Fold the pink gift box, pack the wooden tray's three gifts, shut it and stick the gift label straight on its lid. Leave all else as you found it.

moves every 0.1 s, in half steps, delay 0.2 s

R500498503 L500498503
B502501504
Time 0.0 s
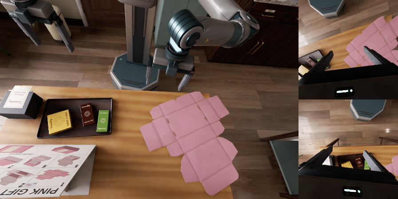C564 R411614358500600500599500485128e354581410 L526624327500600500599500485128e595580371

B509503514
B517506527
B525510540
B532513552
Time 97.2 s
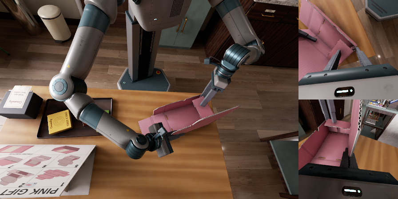C564 R556662285581550531535500406002e433619315 L585655326491596473533529590062e652622394

R500498503500500500500 L500500503494500503500e501516513
hold
hold
hold
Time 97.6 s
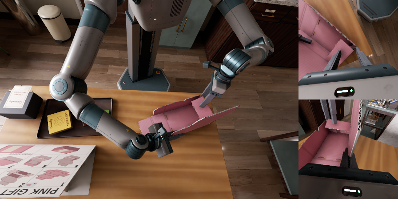C564 R556662285581550531536499407002e433620315 L585655326495599483535517592062e651614387

hold
R501498501
L501502504501498501500
L504502507504496501500e504492501
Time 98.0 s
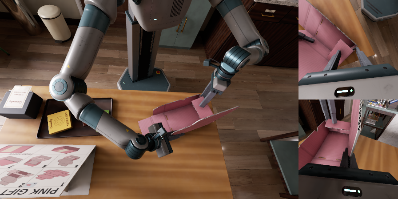C564 R556662285581550531535500406002e433620315 L585655326492597477534524591062e652618391

L506502514504494501500e510486501
L503502523506494500500e514480503
L497504528
L493506530506496500500
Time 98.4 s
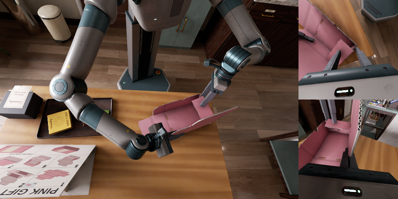C564 R556662285581550531536500407002e434620315 L585655327492597478533523592062e652617391

L486508525507498499500e497496494
L483508517e493488484
L482510507510500499500e493482479
L487510499e494478477
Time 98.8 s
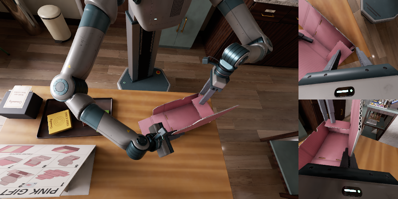C564 R556662286580550533537501407002e434620314 L584654330493597479530522593062e654615392

L493508490508500500500
L499510484
L500510480507500501500
L500512480508498500500
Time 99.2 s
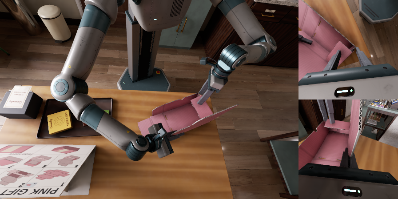C564 R556662285580550533538500407003e434620314 L582655329495598482531519593062e653611388

L500512483
hold
hold
hold
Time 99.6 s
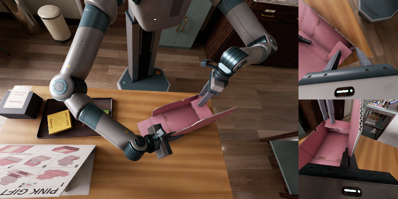C564 R555662284581550531536499407002e434620314 L583654327496599483533517593062e652610386

L500512494497494506500
L501508496492494508500
L503506497484494510500
L501504499480496511500e524516538
L501502499479496510500
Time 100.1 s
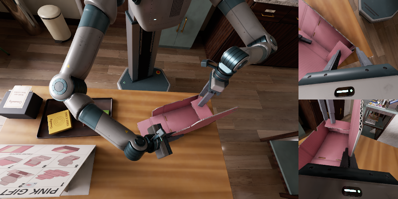C564 R555662284581550530536499407002e433620314 L583654327495598482533519592063e653610387

L501500499480496508500
hold
hold
hold
